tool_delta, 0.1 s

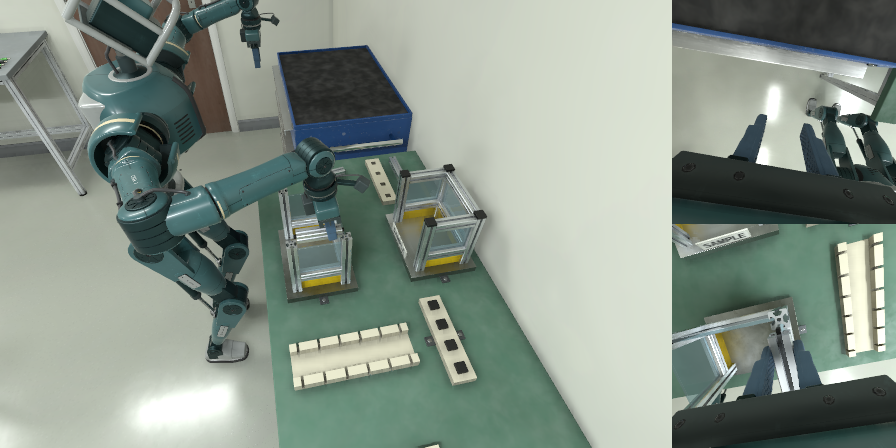R -12 629 579, 13 99 3, 20 0 -98, 25. L -295 597 1409, 0 100 2, 13 2 -99, 43. Base. Camera 857, 0 73 69, 100 0 0

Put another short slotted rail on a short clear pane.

R500500502500500500475 L500500500
